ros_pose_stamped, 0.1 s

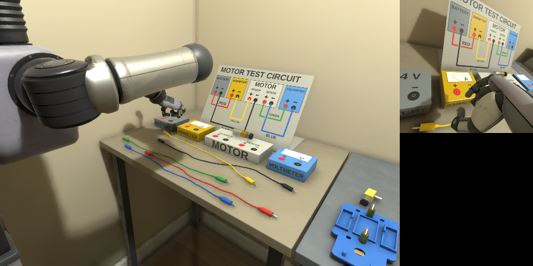R 532 66 93, 29 30 -91, 72 -70 0, 13, tips 14 21 90, 14 57 92, 5 37 62, -8 34 55. Base. Camera -87 -581 404, 71 58 -39, 64 -77 1
pose: {position: {x: 0.5324, y: 0.0655, z: 0.0933}, orientation: {x: -0.900, y: -0.380, z: -0.199, w: 0.085}}
gripper: {position: 0.0132}
thumb: {thumb_x: 0.0137, thumb_y: 0.0211, thumb_z: 0.0901}
index: {index_x: 0.0144, index_y: 0.0571, index_z: 0.0917}
middle: {middle_x: 0.0053, middle_y: 0.0365, middle_z: 0.0624}
ring: {ring_x: -0.0084, ring_y: 0.0337, ring_z: 0.0553}
base: {forward: 0.0000, left: 0.0000, turn_left: 0.000}

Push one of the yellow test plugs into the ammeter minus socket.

pose: {position: {x: 0.5350, y: 0.1111, z: 0.0630}, orientation: {x: -0.912, y: -0.326, z: -0.236, w: 0.082}}
gripper: {position: 0.0131}
thumb: {thumb_x: 0.0136, thumb_y: 0.0212, thumb_z: 0.0900}
index: {index_x: 0.0144, index_y: 0.0582, index_z: 0.0920}
middle: {middle_x: 0.0053, middle_y: 0.0367, middle_z: 0.0621}
ring: {ring_x: -0.0084, ring_y: 0.0337, ring_z: 0.0552}
base: {forward: 0.0000, left: 0.0001, turn_left: 0.000}
